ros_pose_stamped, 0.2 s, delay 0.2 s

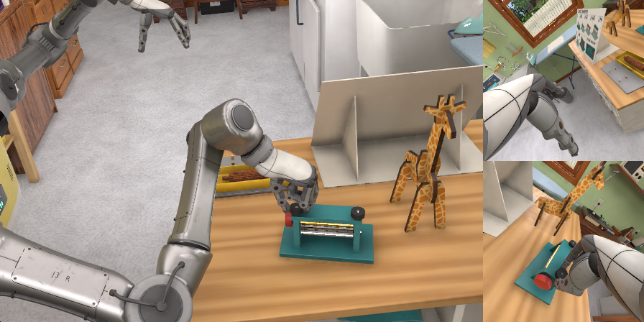R 704 -124 111, 3 3 -100, 95 -32 2, 11, tips 15 31 134, 16 69 135, 7 49 68, -11 46 60. L 490 464 266, 0 0 -100, -100 0 0, 104, tips 9 10 133, 25 -112 135, 6 -113 135, -11 -113 131. Camera 510 -903 758, 10 83 -55, 98 -17 -8
right_pose: {position: {x: 0.7040, y: -0.1239, z: 0.1109}, orientation: {x: -0.813, y: -0.582, z: -0.020, w: 0.003}}
right_gripper: {position: 0.0115}
right_thumb: {thumb_x: 0.0154, thumb_y: 0.0314, thumb_z: 0.1343}
right_index: {index_x: 0.0165, index_y: 0.0695, index_z: 0.1350}
right_middle: {middle_x: 0.0072, middle_y: 0.0486, middle_z: 0.0678}
right_ring: {ring_x: -0.0108, ring_y: 0.0462, ring_z: 0.0601}
left_pose: {position: {x: 0.4900, y: 0.4639, z: 0.2660}, orientation: {x: 0.707, y: -0.707, z: 0.000, w: 0.001}}
left_gripper: {position: 0.1037}
left_thumb: {thumb_x: 0.0088, thumb_y: 0.0099, thumb_z: 0.1331}
left_index: {index_x: 0.0249, index_y: -0.1125, index_z: 0.1348}
left_middle: {middle_x: 0.0065, middle_y: -0.1126, middle_z: 0.1353}
left_ring: {ring_x: -0.0114, ring_y: -0.1133, ring_z: 0.1313}

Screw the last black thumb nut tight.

right_pose: {position: {x: 0.7040, y: -0.1233, z: 0.1119}, orientation: {x: -0.879, y: -0.476, z: -0.017, w: 0.006}}
right_gripper: {position: 0.0000}
right_thumb: {thumb_x: 0.0162, thumb_y: 0.0457, thumb_z: 0.1305}
right_index: {index_x: 0.0179, index_y: 0.0567, index_z: 0.1319}
right_middle: {middle_x: 0.0071, middle_y: 0.0481, middle_z: 0.0682}
right_ring: {ring_x: -0.0107, ring_y: 0.0454, ring_z: 0.0606}
left_pose: {position: {x: 0.4901, y: 0.4638, z: 0.2659}, orientation: {x: 0.707, y: -0.707, z: 0.000, w: 0.002}}
